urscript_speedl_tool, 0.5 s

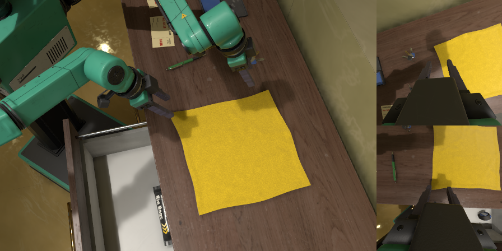R -48 801 440, 50 86 12, 20 2 -98, 40. L 164 772 518, 41 91 6, 5 5 -100, 40. Camera 1163, 1 90 43, 100 -1 0

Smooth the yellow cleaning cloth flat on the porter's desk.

speedl(in_tool([-0.007, -0.036, 0.092, 0.02, 0.06, -0.10]), a=5) # right
rq_move(128) # right
speedl(in_tool([0.033, -0.016, 0.170, 0.10, 0.25, -0.37]), a=5) # left
rq_move(128) # left
